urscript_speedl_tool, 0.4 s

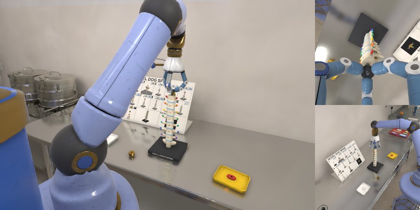R 72 232 792, 0 100 0, 41 0 91, 16, tips 0 -16 132, 14 8 132, -14 7 132. Base. Camera 525, 1 35 94, 100 -4 0

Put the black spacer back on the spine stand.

speedl(in_tool([-0.002, -0.001, 0.011, 0.00, 0.00, 0.00]), a=5)
rq_move(252)
set_thumb([0.000, 0.000, 0.000])
set_index([0.000, 0.000, 0.000])
set_middle([0.000, 0.000, 0.000])
set_base([0.000, 0.000, 0.000])
